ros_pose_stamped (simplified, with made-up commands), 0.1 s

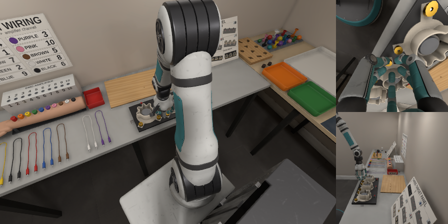R 454 -171 78, 10 -9 -99, 84 -53 14, 30, tips 0 -22 146, 22 -7 147, 13 18 147, -14 19 146, -21 -7 146. Base. Head -37 54. Camera 1 142 816, 47 -36 -80, -60 -80 0
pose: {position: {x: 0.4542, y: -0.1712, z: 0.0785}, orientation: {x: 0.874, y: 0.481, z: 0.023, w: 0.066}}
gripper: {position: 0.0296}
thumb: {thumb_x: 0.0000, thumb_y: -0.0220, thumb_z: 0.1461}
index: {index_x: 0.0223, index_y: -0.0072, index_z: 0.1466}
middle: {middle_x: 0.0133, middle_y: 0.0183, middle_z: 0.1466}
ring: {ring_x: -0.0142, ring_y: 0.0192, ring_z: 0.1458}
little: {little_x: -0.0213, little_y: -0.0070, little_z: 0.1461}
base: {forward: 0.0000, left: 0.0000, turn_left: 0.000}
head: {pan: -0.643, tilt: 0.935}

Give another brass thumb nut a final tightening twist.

pose: {position: {x: 0.4541, y: -0.1669, z: 0.0787}, orientation: {x: 0.796, y: 0.602, z: 0.036, w: 0.050}}
gripper: {position: 0.0301}
thumb: {thumb_x: 0.0000, thumb_y: -0.0236, thumb_z: 0.1463}
index: {index_x: 0.0224, index_y: -0.0075, index_z: 0.1468}
middle: {middle_x: 0.0138, middle_y: 0.0181, middle_z: 0.1468}
ring: {ring_x: -0.0135, ring_y: 0.0189, ring_z: 0.1464}
little: {little_x: -0.0220, little_y: -0.0072, little_z: 0.1473}
head: {pan: -0.640, tilt: 0.933}
